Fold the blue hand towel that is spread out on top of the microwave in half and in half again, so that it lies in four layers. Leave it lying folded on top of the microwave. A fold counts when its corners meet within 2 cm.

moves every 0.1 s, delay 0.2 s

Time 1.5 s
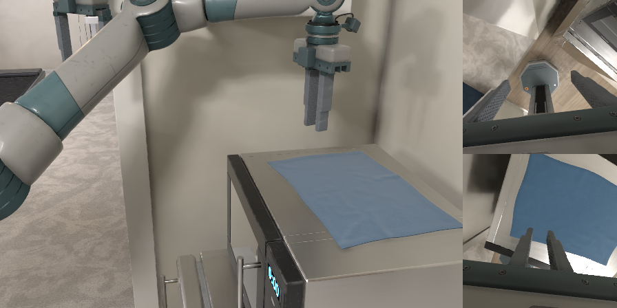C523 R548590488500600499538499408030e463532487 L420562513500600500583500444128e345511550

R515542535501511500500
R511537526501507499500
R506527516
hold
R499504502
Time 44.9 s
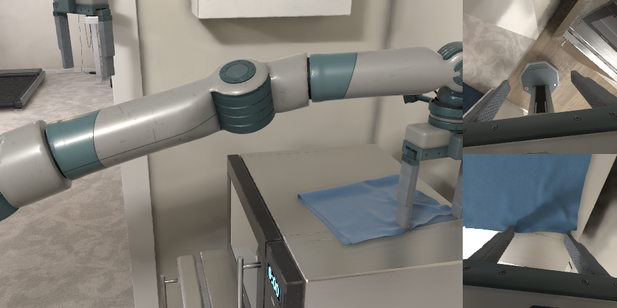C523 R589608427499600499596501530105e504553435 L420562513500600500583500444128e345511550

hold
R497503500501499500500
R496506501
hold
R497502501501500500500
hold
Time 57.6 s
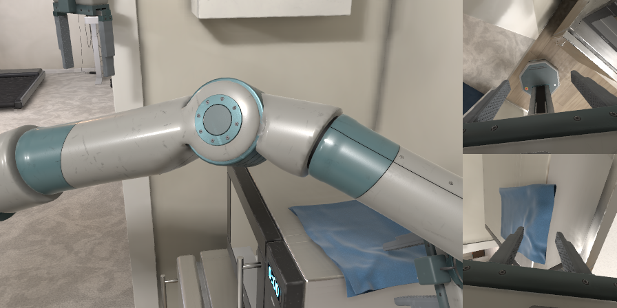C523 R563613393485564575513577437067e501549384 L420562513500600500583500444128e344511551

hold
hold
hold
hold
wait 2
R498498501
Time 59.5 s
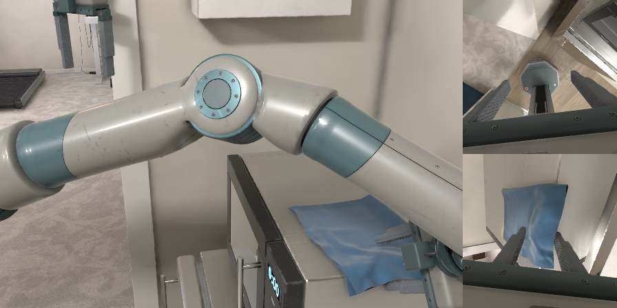C523 R562609399486564575512576437045e500542390 L420562513500600500583500444128e345511551

R499497493
R499502493500500500482
R499505493
R499506493
R499504495
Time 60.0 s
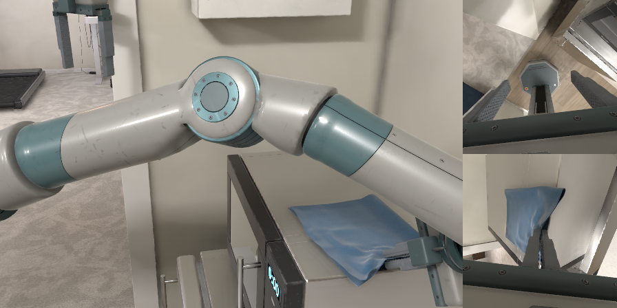C523 R562607396485565575512576437002e500544388 L420562513500600500583500444128e345511551

hold
hold
hold
hold
hold
R498499499
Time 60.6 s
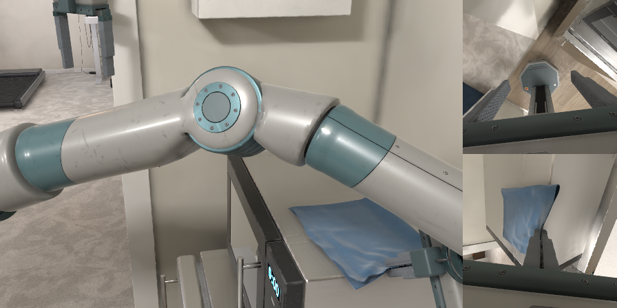C523 R562609394485565575512576437002e501545387 L420562513500600500583500444128e345511551

hold
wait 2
R497491506494499498500
R496484512488499497500
R495475519481498495500
R494472522478498495500
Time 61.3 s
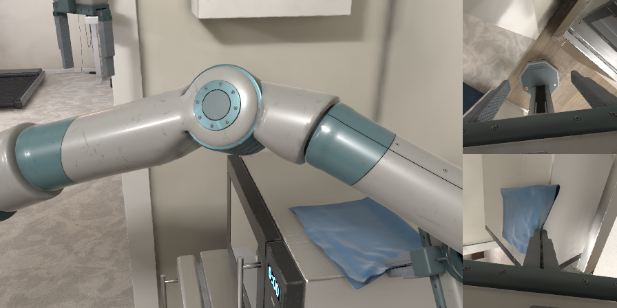C523 R562607396486570570513571431002e500541391 L420562513500600500583500444128e345511551

R494471523476497494500e486461563
R494472522476497494500
R495473521476497494500
R495474521476498494500
R495475522476498495500
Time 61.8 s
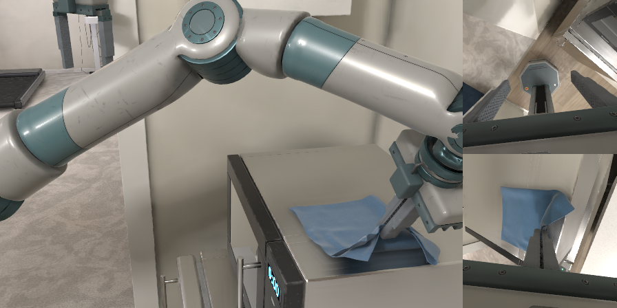C523 R560596406491590542521543412002e494524417 L420562513500600500583500444128e345511551

R494477523476498495500
R493480523476498495500
R493484523476498494500
R491492525476498494500
R490500529476498494500
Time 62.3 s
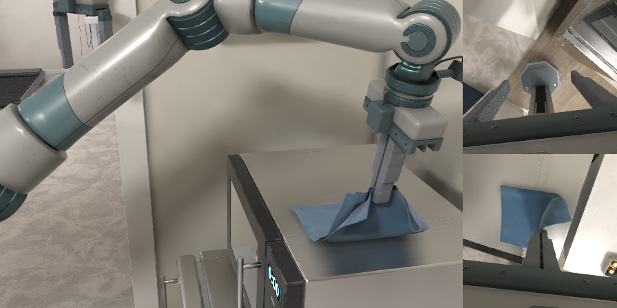C523 R559588414497599513525513404002e485520445 L420562513500600500583500444128e345511550

R487512533477499494500e471524576
R485523536477500494500e468533578
R483532538476500494500e466544579
R482538538476500494500e465554576
R483539536478500494500
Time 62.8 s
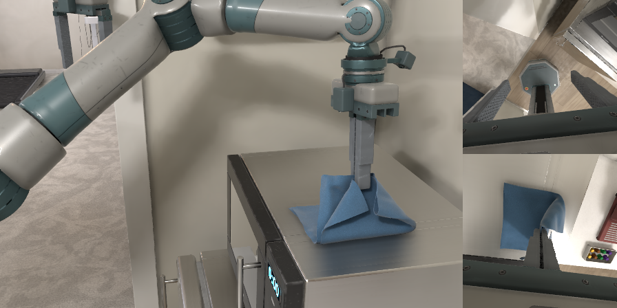C523 R554594428506598479526478406002e472529477 L420562513500600500583500444128e345511550

R484536532481500494500
R489525521487500496500
hold
hold
R498499499
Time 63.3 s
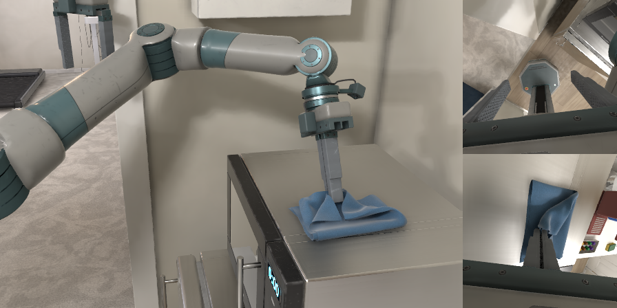C523 R549607440513588455524453415002e460549498 L420562514500600500583500444128e345511550

hold
hold
hold
hold
R499498500
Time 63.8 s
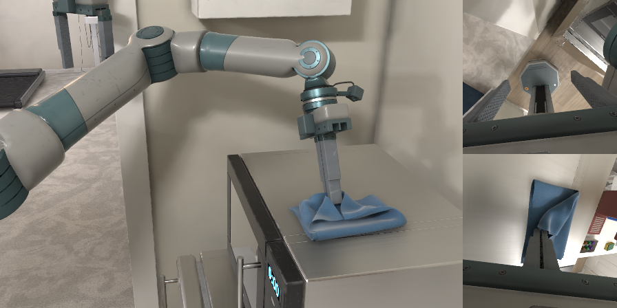C523 R549607440513589456524454415002e460549498 L420562513500600500583500444128e345511550

R499498500
hold
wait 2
R497499503507500502512
R497500505514500504522
R497500506520500505500
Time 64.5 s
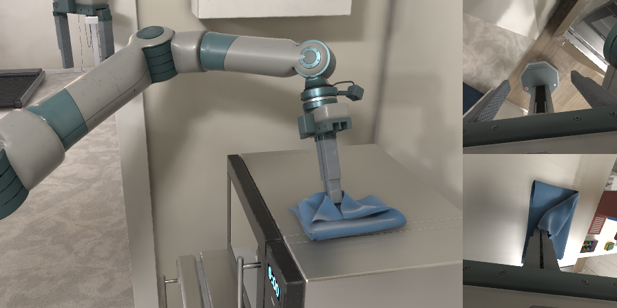C523 R549607440513589456524454415002e460548498 L420562513500600500583500444128e345511550

R497500506522500506511
R499500507523500506500
R501500509523500507512e523471462
R506499510523500506500
R510497512522500506509
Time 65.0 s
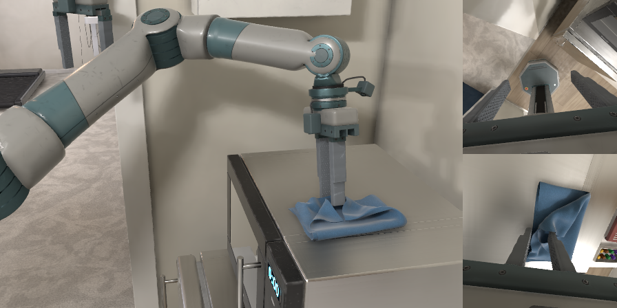C523 R549608443504599485527485405047e467536485 L420562513500600500583500444128e345511550

R515495513519500505500
R519495514516500504500
R521496515512500503500
R522497515
R521497517504500500500
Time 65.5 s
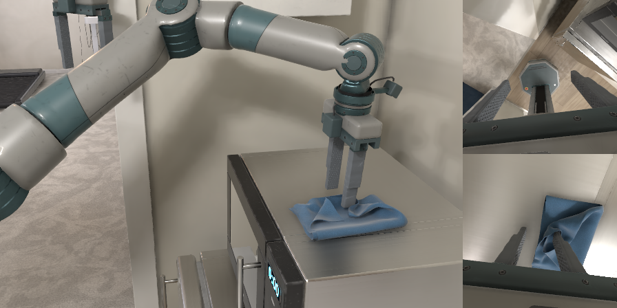C523 R555607448497599510527510404056e478530470 L420562513500600500583500444128e345511550

R520497518
R519497519
R517497519
R514497517
R510497515
